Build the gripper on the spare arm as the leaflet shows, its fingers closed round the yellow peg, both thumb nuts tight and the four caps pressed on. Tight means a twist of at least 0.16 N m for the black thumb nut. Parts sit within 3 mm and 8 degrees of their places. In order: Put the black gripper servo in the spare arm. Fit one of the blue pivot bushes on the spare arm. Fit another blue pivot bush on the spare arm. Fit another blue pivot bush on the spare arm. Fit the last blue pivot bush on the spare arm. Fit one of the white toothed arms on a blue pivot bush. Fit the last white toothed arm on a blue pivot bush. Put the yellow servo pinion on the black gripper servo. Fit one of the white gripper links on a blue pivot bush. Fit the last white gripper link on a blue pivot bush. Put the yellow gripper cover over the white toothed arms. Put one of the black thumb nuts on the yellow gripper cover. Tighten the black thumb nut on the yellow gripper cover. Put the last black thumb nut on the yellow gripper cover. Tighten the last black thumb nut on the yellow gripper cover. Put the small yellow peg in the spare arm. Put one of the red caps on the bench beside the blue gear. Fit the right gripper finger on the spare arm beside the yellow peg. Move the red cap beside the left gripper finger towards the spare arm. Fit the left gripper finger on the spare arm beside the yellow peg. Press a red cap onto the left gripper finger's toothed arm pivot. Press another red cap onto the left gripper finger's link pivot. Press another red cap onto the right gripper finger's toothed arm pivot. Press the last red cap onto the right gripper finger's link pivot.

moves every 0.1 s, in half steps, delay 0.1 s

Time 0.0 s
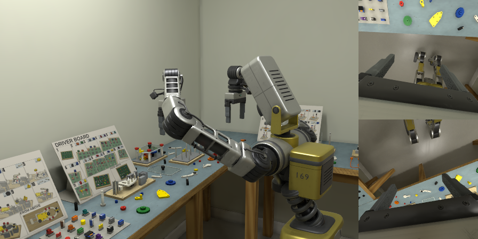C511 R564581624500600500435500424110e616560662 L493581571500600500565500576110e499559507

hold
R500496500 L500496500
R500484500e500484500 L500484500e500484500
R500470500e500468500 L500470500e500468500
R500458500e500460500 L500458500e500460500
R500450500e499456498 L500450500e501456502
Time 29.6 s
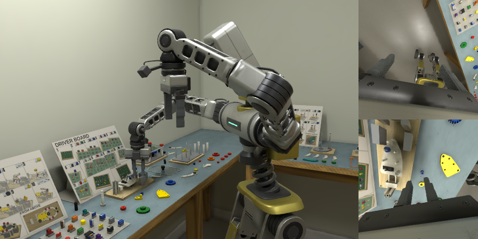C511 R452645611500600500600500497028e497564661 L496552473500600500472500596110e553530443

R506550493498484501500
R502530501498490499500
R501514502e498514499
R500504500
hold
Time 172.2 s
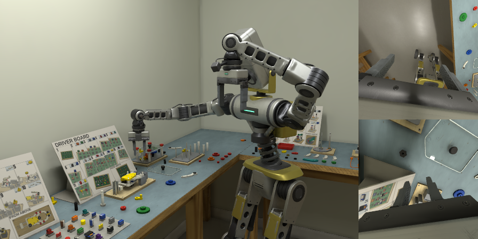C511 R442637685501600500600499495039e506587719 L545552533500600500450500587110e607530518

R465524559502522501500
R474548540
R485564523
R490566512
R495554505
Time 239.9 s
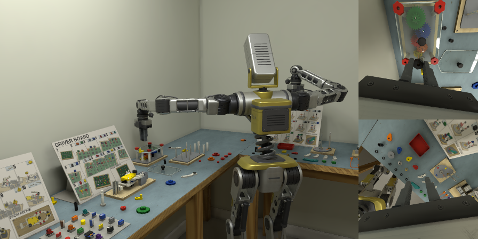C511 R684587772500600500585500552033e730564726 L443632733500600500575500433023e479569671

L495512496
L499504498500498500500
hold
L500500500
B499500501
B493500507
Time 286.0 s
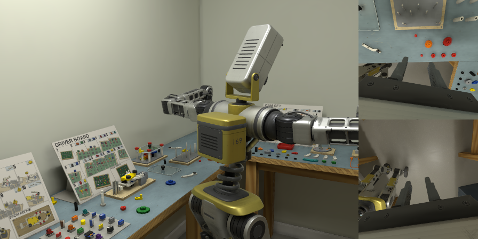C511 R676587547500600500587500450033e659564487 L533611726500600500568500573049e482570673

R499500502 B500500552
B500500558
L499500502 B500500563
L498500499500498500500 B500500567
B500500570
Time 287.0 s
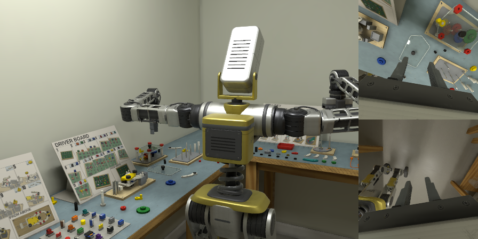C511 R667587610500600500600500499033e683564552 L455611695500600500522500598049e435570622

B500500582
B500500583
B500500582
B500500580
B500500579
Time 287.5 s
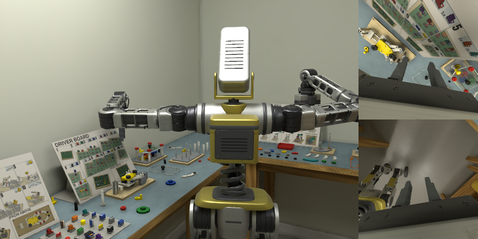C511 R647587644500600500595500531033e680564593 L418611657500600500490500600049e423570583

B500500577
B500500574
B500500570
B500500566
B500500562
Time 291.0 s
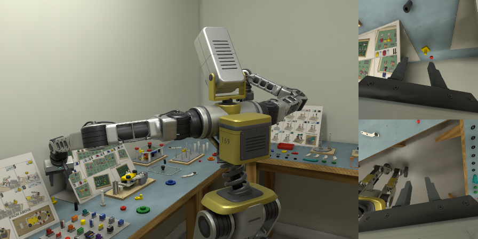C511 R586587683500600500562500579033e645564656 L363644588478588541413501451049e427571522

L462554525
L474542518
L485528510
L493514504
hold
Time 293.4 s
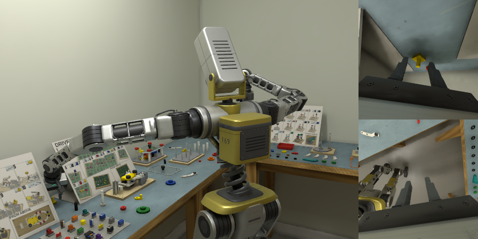C511 R586587683500600500562500579033e645564656 L357660592477588541413500451049e424577536

L500506500
L500502500
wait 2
L500500500500500500460
L500500500500500500460
L500500500500500500460
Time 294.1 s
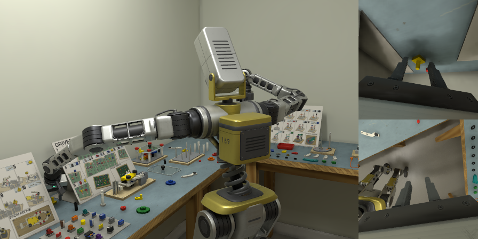C511 R586587683500600500562500578033e645564656 L357661592477588541413500451025e424578536

hold
hold
hold
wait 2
L498480501
L499456502
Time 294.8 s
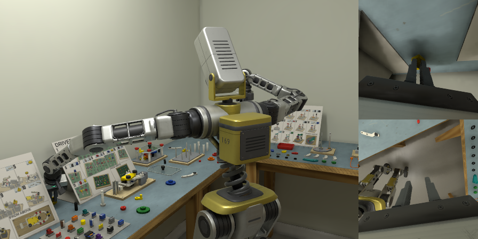C511 R586587683500600500562500578033e645564656 L357659592477588541413500451009e424577535

L510428494
L526412482
L548422468
L570442457
L584454453
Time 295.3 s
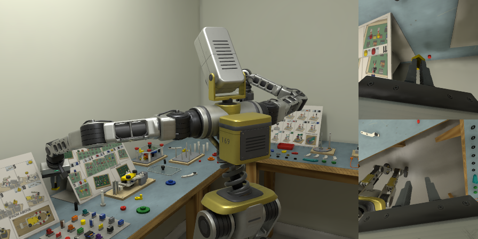C511 R586587683500600500562500579033e645564656 L367639586476588541413499451009e430571515

L589460456501502498500e557518408
L591464478501504498500e549520429
L592472505501506498500e533510457
L583486536499508498500e510502488
L576498563499512498500
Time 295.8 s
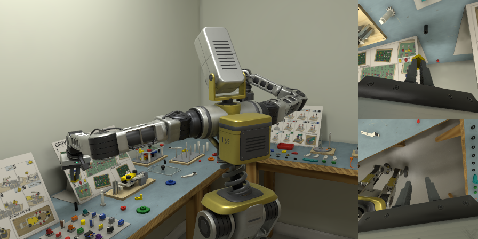C511 R586587683500600500562500578033e645564656 L392630583478588542411500454009e440574499

L571506578499514498500
L570506582501514498500
L570504582500514500500
L572502583500514500500
L575502581501514498500
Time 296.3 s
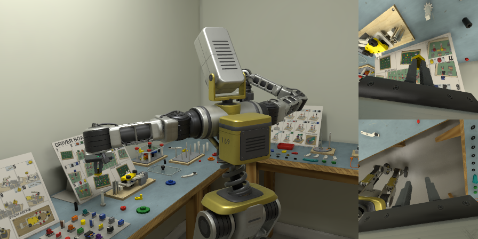C511 R586587683500600500562500579033e645564656 L411632606484589544406500466009e432571512

L575504579501514498500
L573500579502512501500e470486577
Re501494498 L573496579502512501500e475482582
L576498577501514498500e480484586
L574500577501514498500e486490594
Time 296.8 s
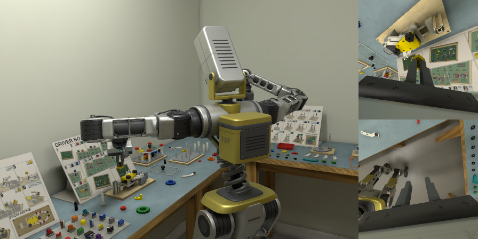C511 R586587683500600500562500578033e645564656 L432632628491588546402501478009e424567534

L571504580500512500500e491492597
L567512581500512500500e499494601
L557524572502510501500
L545532561
L528530541
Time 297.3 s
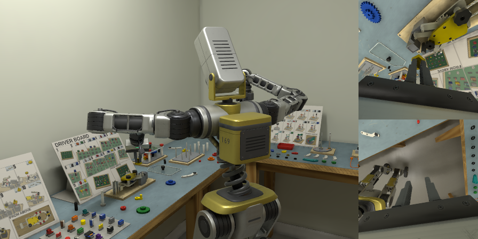C511 R586587683500600500562500579033e645564656 L449637649495588546401501487009e424567560

L514520523
L506510508
hold
hold
L500510500498500499500
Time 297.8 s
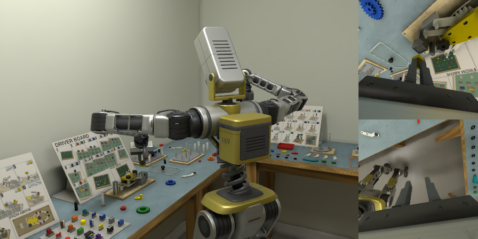C511 R586587683500600500562500579033e645564656 L451639652495588547401501487009e425569564

L501518502
L501526502498500501500
L499528502
L499524502500500500500
L500516500
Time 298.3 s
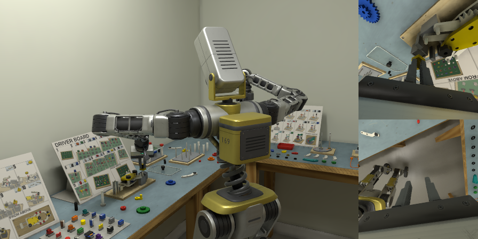C511 R586587683500600500562500578033e645564656 L451646652495589545401501487009e425572566

L500506500
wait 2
L500502500
L501506498
L501508498
L502510499
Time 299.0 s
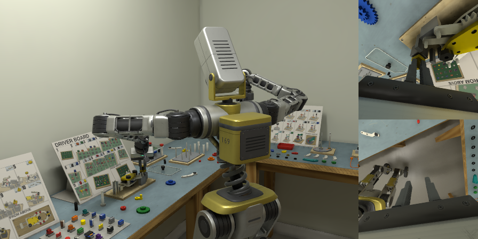C511 R586587683500600500562500578033e645564656 L451648652495589546401501487009e425573566

L502510501
L500508500
L500510500
L500500500
hold
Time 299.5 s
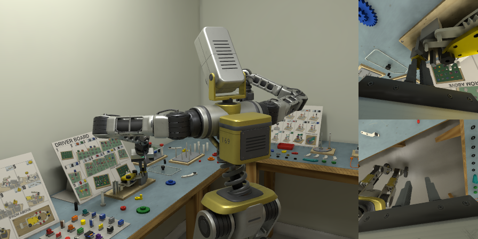C511 R586587683500600500562500579033e645564656 L451649652495589546401501487009e426573566

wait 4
L498500499
L498498499
L500494500
L499494502
L498498501500502500500
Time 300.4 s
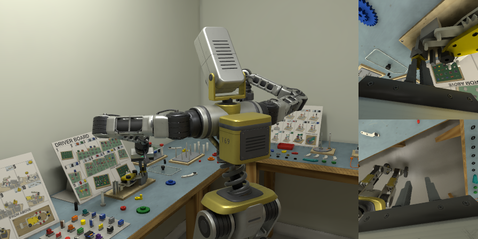C511 R586587683500600500562500579033e645564656 L451648652495589546401501487009e425573566

L498504501
L498510501
L500512500
L500510500
hold
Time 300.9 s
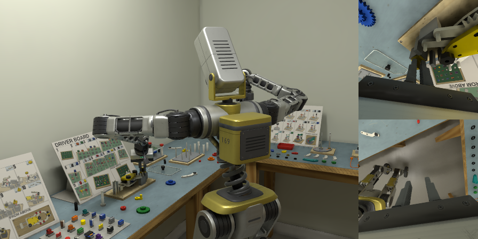C511 R586587683500600500562500579033e645564656 L451649653495589546401501488009e426574566

hold
L500504500498500501524
hold
L500502500
hold
hold
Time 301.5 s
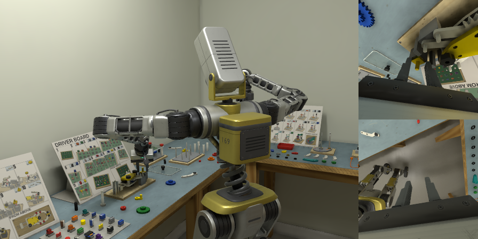C511 R586587683500600500562500578033e645564656 L451650653494589545401500488033e426574567

hold
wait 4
L501500502
hold
hold
hold
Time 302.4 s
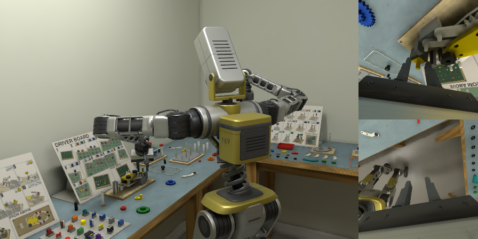C511 R586587683500600500562500579033e645564656 L451650653494589545401500488033e426574567

L498480499
L498456499
L499432496
L495418488500498500495
L480428469502492501500e492466456
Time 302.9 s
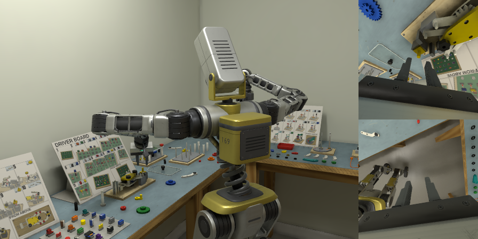C511 R586587683500600500562500579033e645564656 L450636652494589545401500488028e425568563

L461452447506484502500
L446476433508478502500
L436492424507476504500
L437498420507474504500
L440500417507474504500
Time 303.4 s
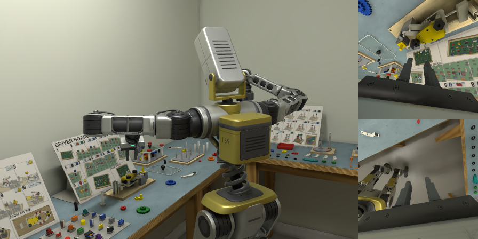C511 R586587683500600500562500579033e645564656 L436629633482585549405499468028e423568539

L440500417507474504500
L441502415509474505500
L440504417509474507500
L438502416507474504500
L438502416507474504500
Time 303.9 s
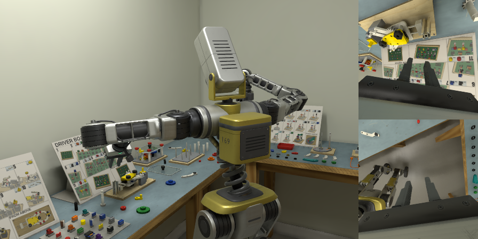C511 R586587683500600500562500578033e645564656 L419629609466580549417498445028e432571512

L440502417507474504500e551512423
L440502417507474504500e553516430
L438500418509474505500
L434504423507478504500
L429506434503484503500
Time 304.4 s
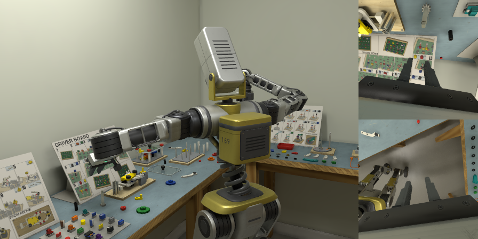C511 R586587683500600500562500579033e645564656 L400630584451575545433500426028e446573493

L421510447
L416518458e500496500
L412526479e480502519
L414530503
L416532526
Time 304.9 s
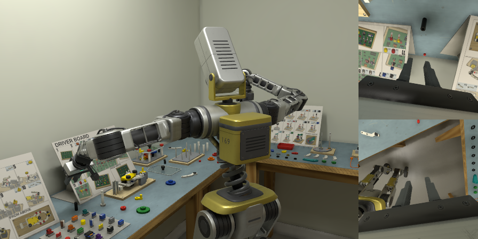C511 R586587683500600500562500579033e645564656 L379635578450574544434501425028e443572496

L418538541
L418538548
L419538546
L421540544
L423544545
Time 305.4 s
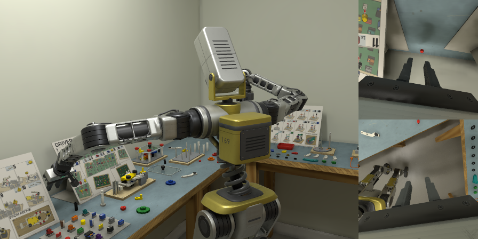C511 R586587683500600500562500579033e645564656 L356646589450575544434501425028e428572519

L432548541
L445548534
L462540523
L481528515
L493514509
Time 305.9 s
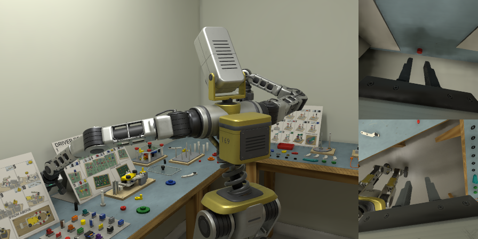C511 R586587683500600500562500579033e645564656 L342657597450575544434500425028e424581540

hold
hold
hold
L499504502
L501510502
L502514501500498500500
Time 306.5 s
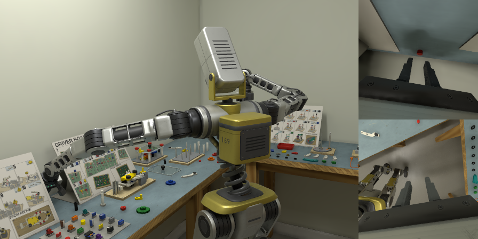C511 R586587683500600500562500578033e645564656 L342658597450574544434500425028e424582541

L500512500
L502512501
L502510501
L500510500
L500512500
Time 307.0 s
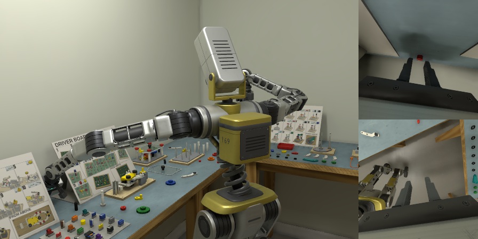C511 R586587683500600500562500579033e645564656 L343661597449574544435500424028e425584542

L502510501
L501506502
hold
L500502500
hold
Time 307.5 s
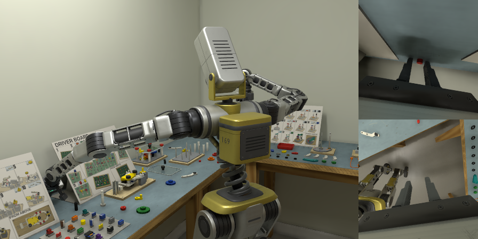C511 R586587683500600500562500579033e645564656 L343663598449574544435500424028e425586543

hold
L500502500500500500472
hold
hold
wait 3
L506482500
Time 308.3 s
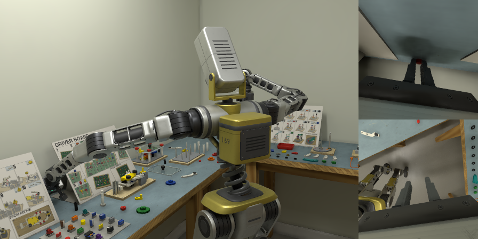C511 R586587683500600500562500579033e645564656 L343663597449574543435500424013e425586543

L514462494
L526444482
L540436476
L552438469
L570446459
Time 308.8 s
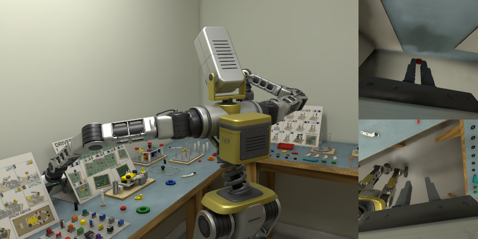C511 R586587683500600500562500578033e645564656 L351648593449574543435500424013e426572527

L584452453
L589454450
L591456451
L590458453
L590460461
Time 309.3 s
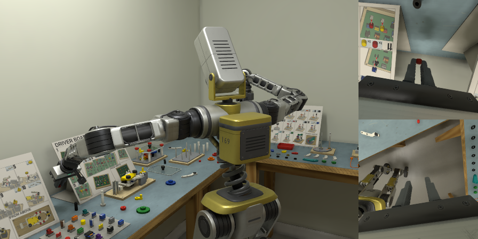C511 R586587683500600500562500578033e645564656 L376636579449574544435500424013e442574498

L596468483
L601478510
L600488534
L597498552
L592504565
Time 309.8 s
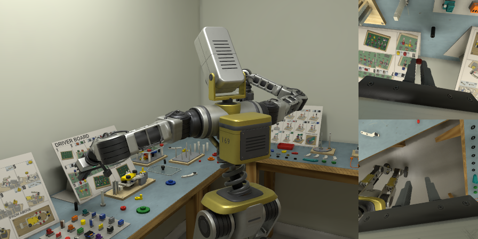C511 R586587683500600500562500578033e645564656 L403631584449574544435500424013e448575492

L585506574
L578508578
L573510579
L573508579
L575502579
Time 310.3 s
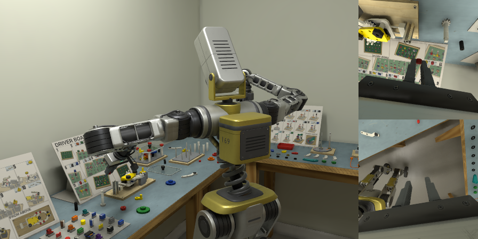C511 R586587683500600500562500579033e645564656 L423633603449574544435500424013e429571517

L577498580
L579496580
L578498584
L576500586e510494650
L576502586e526492644
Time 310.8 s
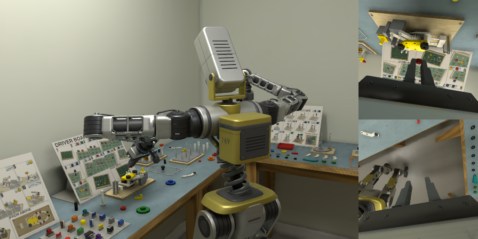C511 R586587683500600500562500579033e645564656 L444632626449574543435500424013e424569559

L578502586e537496633
L580506585e550504624
L579510582e558510612
L575520579
L569538571
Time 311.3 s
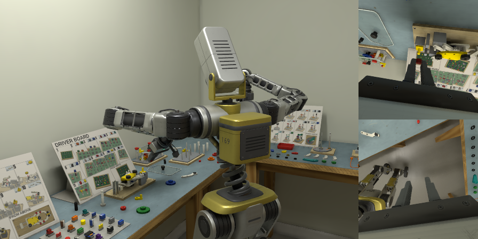C511 R586587683500600500562500579033e645564656 L466634650449574543435500424013e438571592

L551568556
L531588538
L515590521e531548521
L506578510
L501554504
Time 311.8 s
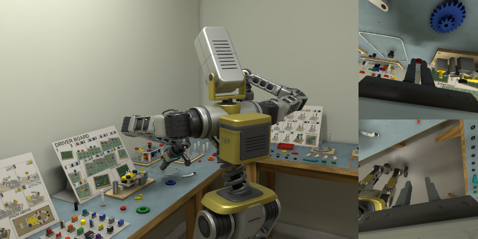C511 R586587683500600500562500579033e645564656 L476656662449574543435500424013e450584602

L499530502
L500512500
hold
hold
L498500499
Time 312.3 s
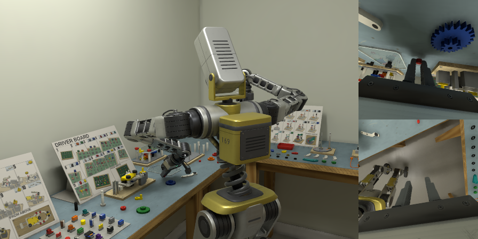C511 R586587683500600500562500579033e645564656 L476660662449574544435500424013e450586602

L498504499
L500508500
L500512500
L502512499
L502510499
L500506500
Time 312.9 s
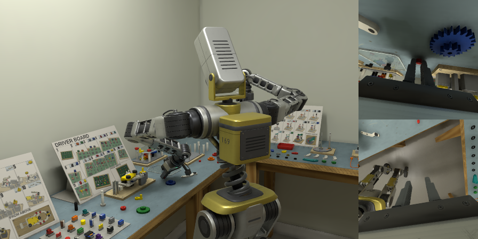C511 R586587683500600500562500579033e645564656 L476663662449574544435500424013e451588602

L500504500
hold
hold
L500500500500500500500
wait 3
L500500500500500500516
hold
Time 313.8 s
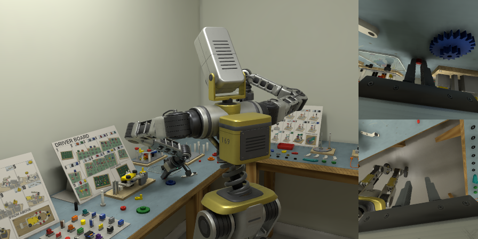C511 R586587683500600500562500578033e645564656 L476663662449574544435500424027e451588602

hold
hold
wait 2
L498484499
L498464499498504499500
L505446504493522494500
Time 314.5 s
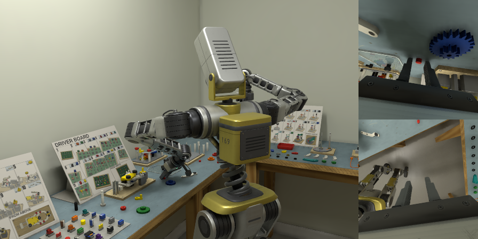C511 R586587683500600500562500578033e645564656 L476660662449574544435500424029e450586602

L515440506489542489500
L525444507483558487500
L531454507479566488500e466438472
L538466505478568490500e480446482
L545478502477568494500
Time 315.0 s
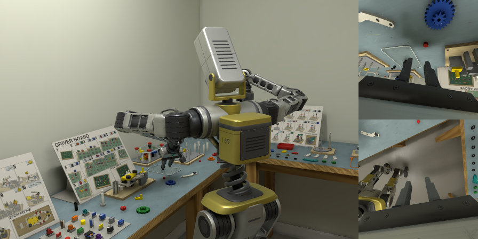C511 R586587683500600500562500579033e645564656 L483645663484586548405500470029e440570595

L545488504474568497500
L544494506473568499500
L546498505475568501500
L548504501476568506500
L543508502477570508500
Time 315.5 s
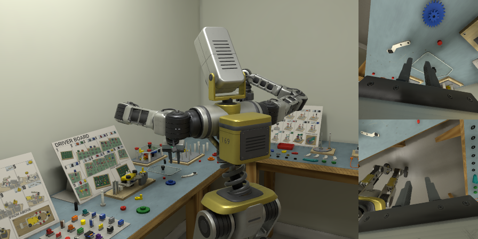C511 R586587683500600500562500578033e645564656 L495644664508595530404500527029e445566600

L539514503478570511500
L532524503481568515500
L527532501483566516500
L517538499486556515500
L509538498492546514500
